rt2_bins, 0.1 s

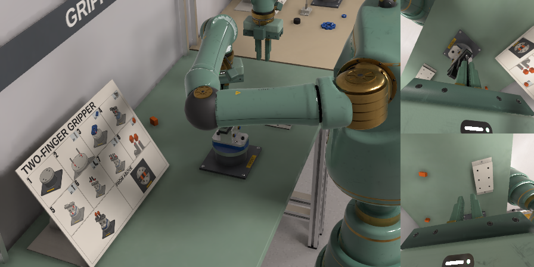R 422 -270 1045, -1 0 -100, -100 -1 1, 16. L 427 56 1070, -1 0 -100, 88 47 -1, 4. Base. Camera -87 1283 1923, 35 -74 -58, -92 -39 -6

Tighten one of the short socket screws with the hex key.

0 128 128 128 128 128 128 219 128 128 129 128 128 156 255 128 128 128
